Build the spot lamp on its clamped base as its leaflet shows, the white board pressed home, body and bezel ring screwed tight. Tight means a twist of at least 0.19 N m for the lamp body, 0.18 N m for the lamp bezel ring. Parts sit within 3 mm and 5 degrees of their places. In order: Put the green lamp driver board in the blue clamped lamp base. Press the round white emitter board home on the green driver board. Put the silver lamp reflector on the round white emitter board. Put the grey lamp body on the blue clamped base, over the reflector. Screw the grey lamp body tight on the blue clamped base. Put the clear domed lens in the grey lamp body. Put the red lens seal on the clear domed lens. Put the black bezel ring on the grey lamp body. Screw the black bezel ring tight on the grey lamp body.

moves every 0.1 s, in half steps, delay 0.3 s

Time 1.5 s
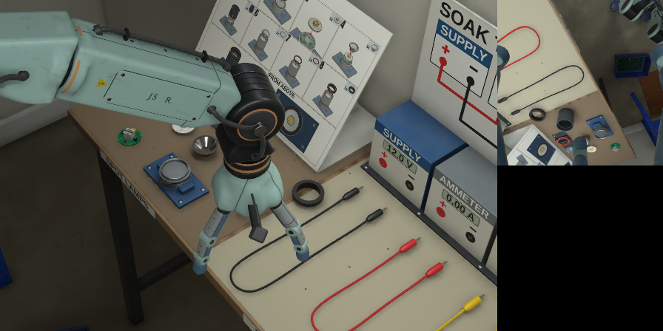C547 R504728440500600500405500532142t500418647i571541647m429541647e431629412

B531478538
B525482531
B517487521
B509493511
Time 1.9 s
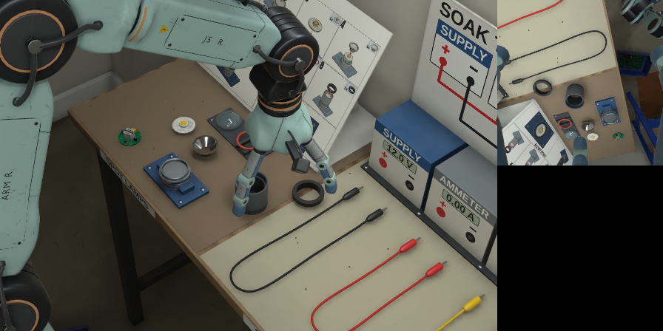C547 R513728465500600500402500518142t500418647i571541647m429541647e444629427

hold
hold
hold
hold
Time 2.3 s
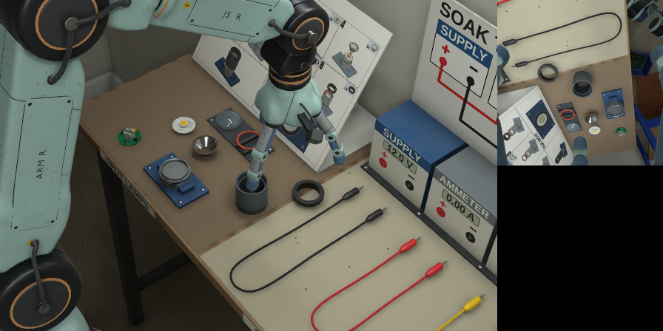C547 R516729473500600500401500514142t500418647i571541647m429541647e448629432

hold
hold
hold
hold
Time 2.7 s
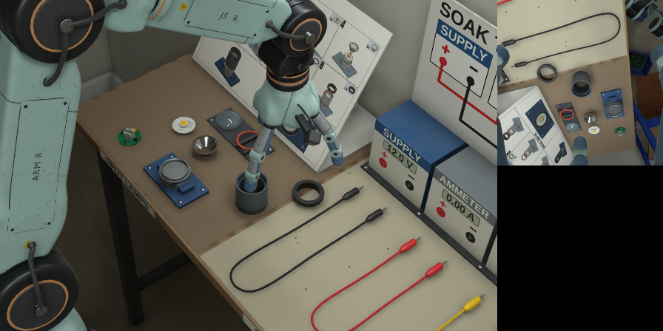C547 R515728472500600500401500514142t500418647i571541647m429541647e448629431

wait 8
R486508513t500511500i491495500m509495500
R469518529t500512500i490494500m510494500
R454528547t500511500i491495500m509495500
R440536558t500507499i491495499m509495499
